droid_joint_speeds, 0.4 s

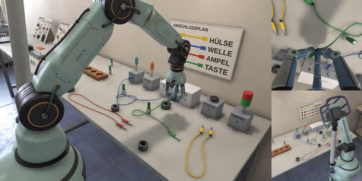R joints -9 31 87 -2 52 -91, 542 85 110, 3 -1 -100, -21 98 -1, 5, tips 0 -15 145, 5 6 143, -6 6 142. Torso joints 280. Base. Camera 27 -573 574, 38 81 -46, 91 -42 0

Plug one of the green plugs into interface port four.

[-0.08, 0.37, -0.38, 0.04, 0.00, -0.66, 0.86, 0.000, 0.000, 0.000, 0.000, 0.000, 0.000, 0.000, 0.000, 0.000, 0.000, 0.000, 0.000, 0.000]
